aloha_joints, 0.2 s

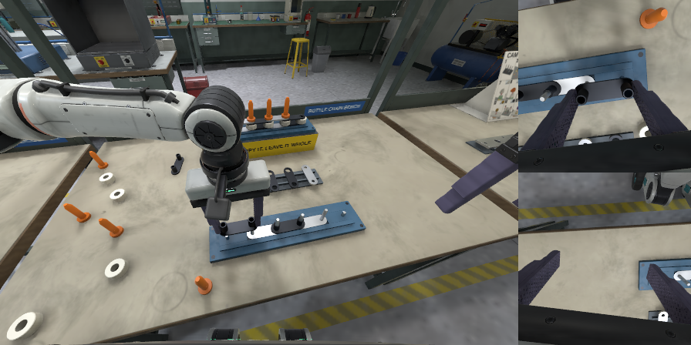R joints 107 84 -76 120 -72 115 -140, 315 -389 198, 0 0 -100, 0 100 0, 128. L joints 99 24 -92 118 99 -88 105, 338 49 83, 0 0 -100, -19 98 0, 79. Torso joints 329. Base. Camera 150 0 448, 69 0 -72, 0 -100 0
[1.732, 0.425, -1.598, 2.062, 1.720, -1.533, 1.828, 0.62, 1.871, 1.468, -1.332, 2.091, -1.254, 2.014, -2.443, 1.00, 0.329, 0.000, 0.000, 0.000]

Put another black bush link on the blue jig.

[1.714, 0.421, -1.613, 2.067, 1.694, -1.519, 1.836, 0.51, 1.871, 1.469, -1.332, 2.091, -1.254, 2.014, -2.443, 1.00, 0.329, 0.000, 0.000, 0.000]
